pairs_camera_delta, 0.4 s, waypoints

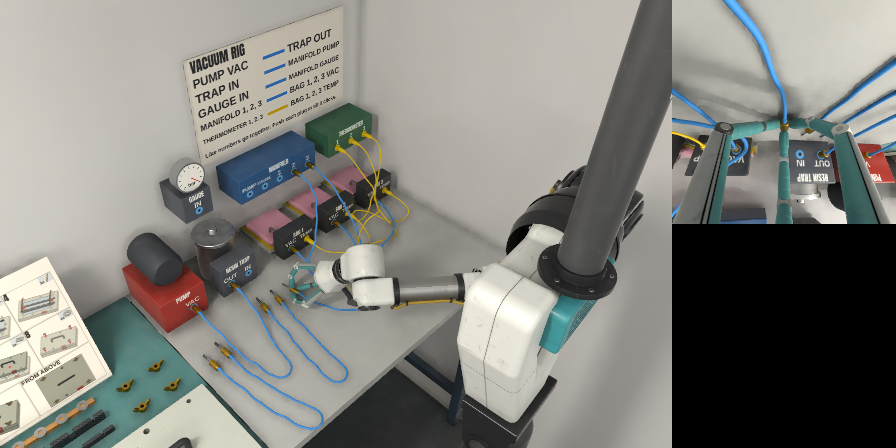R -103 166 1490, -58 28 77, -79 6 -61, 12, tips 0 -12 199, 11 8 199, -9 5 199. Base. Camera 1101, 0 -77 -64

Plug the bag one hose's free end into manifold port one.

position x=+0 y=-13 z=-11 grip=-12 thumb thumb_x=+0 thumb_y=+4 thumb_z=-1 index index_x=-5 index_y=-6 index_z=-2 middle middle_x=+4 middle_y=-1 middle_z=-1 | base forward=+0 left=+0 turn_left=+0.0
